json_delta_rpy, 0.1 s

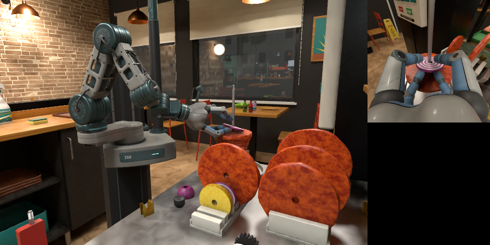R 300 343 202, 3 95 -31, 71 -23 -66, 43, tips 0 -31 157, 30 0 157, 0 31 157, -29 0 156. Base. Camera 1122 -96 382, -93 31 -19, 32 95 -3

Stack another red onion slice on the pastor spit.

{"arm": {"position": {"x": -0.4, "y": -8.1, "z": 0.2}, "grip": 0.26}}
